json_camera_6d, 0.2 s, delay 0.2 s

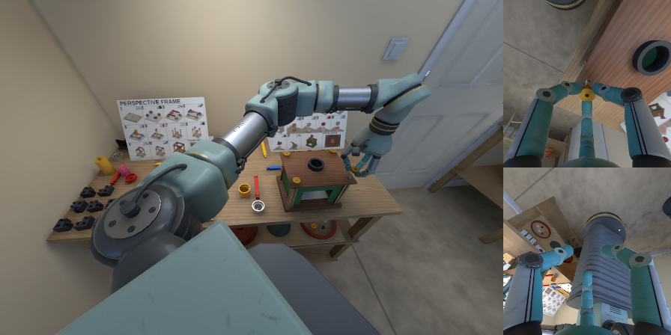R 513 347 53, -18 52 83, -77 46 -45, 49, tips 0 -33 147, 28 16 147, -28 16 146. L 340 5 550, -1 71 71, -91 -30 29, 19, tips 0 17 145, 14 -9 146, -16 -10 146. Base. Head 50 45. Camera 607, 0 -71 -71
{"right": {"position": [0.513, 0.347, 0.053], "rotation": [0.616, 0.723, -0.315, -0.767, 0.456, -0.452], "gripper": 0.049, "thumb": [0.000, -0.033, 0.147], "index": [0.028, 0.016, 0.147], "middle": [-0.028, 0.016, 0.146]}, "left": {"position": [0.340, 0.005, 0.550], "rotation": [-0.417, 0.638, -0.648, -0.909, -0.302, 0.288], "gripper": 0.019, "thumb": [0.000, 0.017, 0.145], "index": [0.014, -0.009, 0.146], "middle": [-0.016, -0.010, 0.146]}, "base": [0.000, 0.000, 0.000], "head": [0.871, 0.784]}

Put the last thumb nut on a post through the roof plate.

{"right": {"position": [0.512, 0.347, 0.053], "rotation": [0.616, 0.722, -0.316, -0.767, 0.457, -0.451], "gripper": 0.049, "thumb": [0.000, -0.032, 0.147], "index": [0.028, 0.016, 0.147], "middle": [-0.028, 0.016, 0.146]}, "left": {"position": [0.342, 0.011, 0.556], "rotation": [-0.418, 0.643, -0.641, -0.908, -0.294, 0.297], "gripper": 0.004, "thumb": [-0.001, 0.011, 0.143], "index": [0.004, -0.007, 0.141], "middle": [-0.002, -0.003, 0.139]}, "base": [0.000, 0.000, 0.000], "head": [0.871, 0.784]}
